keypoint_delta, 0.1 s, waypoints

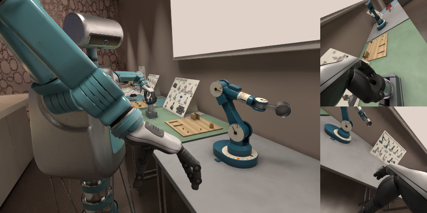R -7 241 341, 0 100 0, 100 0 -2, 96, tips 15 -12 123, 21 106 124, 4 106 125. L -97 294 1420, 1 100 0, -84 1 54, 42, tips 15 -17 124, 21 -75 125, 4 -74 125. Base. Camera 1264, -2 23 97, 100 7 0

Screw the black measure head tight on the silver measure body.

R500500500 L501501500518499504477500498t502476495i500517497m500508498 B500500500
